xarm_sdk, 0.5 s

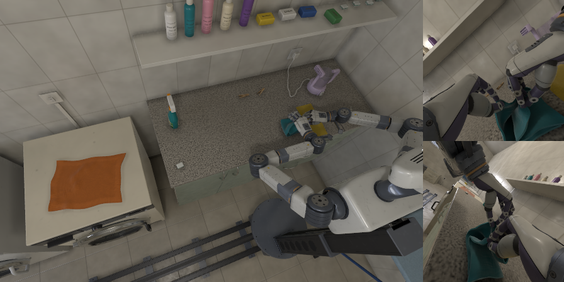R 522 -117 77, 21 52 -83, 31 77 56, 0, tips 14 41 124, 21 50 126, 2 47 125, -13 47 121, -28 49 110. L 535 -56 110, 56 -3 -83, -82 4 -56, 22, tips 25 -35 126, 21 -51 123, 4 -93 126, -12 -94 122, -28 -95 107. Base. Camera 123 729 1196, 37 -23 -90, -34 -94 10
right.set_servo_cartesian([522.3, -117.3, 76.7, 146.3, 0.0, 158.3])
right.set_gripper_position(0)
right.move_thumb(14.2, 41.2, 123.7)
right.move_index(21.4, 50.3, 125.6)
right.move_middle(2.2, 47.1, 125.3)
right.move_ring(-12.9, 47.1, 121.4)
right.move_little(-27.8, 48.8, 109.6)
left.set_servo_cartesian([534.6, -56.0, 110.4, -145.6, -0.2, -93.1])
left.set_gripper_position(196)
left.move_thumb(25.0, -35.0, 125.6)
left.move_index(20.7, -51.4, 123.2)
left.move_middle(4.1, -92.8, 125.5)
left.move_ring(-12.4, -93.9, 121.7)
left.move_little(-27.8, -94.8, 107.1)
base.move(0.0, 0.0, 0.0)

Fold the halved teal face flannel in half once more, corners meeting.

right.set_servo_cartesian([517.9, -120.2, 60.3, 146.2, 0.0, 158.3])
right.set_gripper_position(2)
right.move_thumb(19.0, 71.3, 108.2)
right.move_index(19.1, 32.0, 116.8)
right.move_middle(5.4, 37.4, 119.6)
right.move_ring(-12.9, 47.0, 121.4)
right.move_little(-27.7, 48.7, 109.6)
left.set_servo_cartesian([534.2, -61.6, 106.1, -145.7, -0.1, -93.0])
left.set_gripper_position(63)
left.move_thumb(25.1, -38.4, 124.5)
left.move_index(20.2, -47.5, 121.8)
left.move_middle(4.1, -93.0, 125.5)
left.move_ring(-12.4, -94.1, 121.6)
left.move_little(-27.7, -95.3, 107.2)
